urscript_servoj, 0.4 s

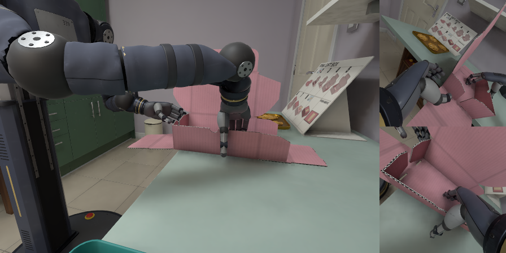R joints 63 10 -56 55 -104 77 125, 618 -29 825, 1 -13 -99, 3 99 -13, 96, tips 15 -12 123, 21 104 125, 4 107 125, -13 107 122, -28 105 102. L joints -14 27 -38 130 -52 -57 141, 436 118 853, 77 -54 -35, -58 -82 -2, 53, tips 15 -13 124, 21 -81 125, 4 -80 125, -12 -80 122, -28 -83 109. Torso joints 656. Base. Camera 633 -507 1011, -22 94 -27, 97 23 1
servoj([1.0951, 0.1807, -0.9824, 0.9519, -1.8232, 1.3493, 2.1730]) # right
rq_move(0) # right
set_thumb([0.015, -0.012, 0.123]) # right
set_index([0.021, 0.104, 0.125]) # right
set_middle([0.004, 0.107, 0.125]) # right
set_ring([-0.013, 0.107, 0.122]) # right
set_little([-0.028, 0.105, 0.102]) # right
servoj([-0.2511, 0.4669, -0.6695, 2.2679, -0.8995, -0.9928, 2.4665]) # left
rq_move(114) # left
set_thumb([0.015, -0.013, 0.124]) # left
set_index([0.021, -0.081, 0.125]) # left
set_middle([0.004, -0.080, 0.125]) # left
set_ring([-0.012, -0.080, 0.122]) # left
set_little([-0.028, -0.083, 0.109]) # left
set_torso([0.656])
set_base([0.000, 0.000, 0.0000])

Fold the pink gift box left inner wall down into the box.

servoj([1.1028, 0.1537, -1.0055, 0.9036, -1.8434, 1.3529, 2.1732]) # right
set_index([0.021, 0.106, 0.124]) # right
set_middle([0.000, 0.117, 0.124]) # right
set_ring([-0.012, 0.107, 0.122]) # right
servoj([-0.2961, 0.7060, -0.6395, 2.3022, -0.8755, -0.8069, 2.4964]) # left
rq_move(116) # left
set_ring([-0.012, -0.081, 0.122]) # left
set_little([-0.028, -0.082, 0.109]) # left
set_torso([0.654])
set_base([0.000, 0.000, 0.0001])
